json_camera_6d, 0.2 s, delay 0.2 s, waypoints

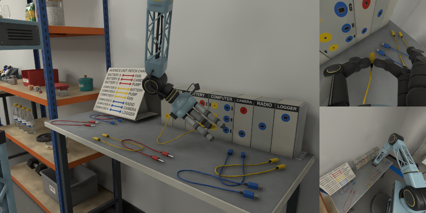R 196 77 998, 78 63 8, 2 9 -100, 6, tips 0 -17 159, 30 95 176, 0 12 161, -30 95 176. Base. Camera 412, -1 -97 -24
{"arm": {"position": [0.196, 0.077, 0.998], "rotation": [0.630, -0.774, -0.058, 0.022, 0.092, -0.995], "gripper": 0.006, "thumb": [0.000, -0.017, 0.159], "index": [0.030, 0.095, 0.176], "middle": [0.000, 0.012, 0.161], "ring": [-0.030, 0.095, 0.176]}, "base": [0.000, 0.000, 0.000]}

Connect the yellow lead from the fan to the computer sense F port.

{"arm": {"position": [0.196, 0.074, 1.038], "rotation": [0.566, -0.818, 0.105, 0.321, 0.101, -0.942], "gripper": 0.000, "thumb": [0.000, 0.005, 0.144], "index": [0.030, 0.096, 0.176], "middle": [0.000, -0.021, 0.135], "ring": [-0.030, 0.095, 0.176]}, "base": [0.000, 0.000, 0.000]}
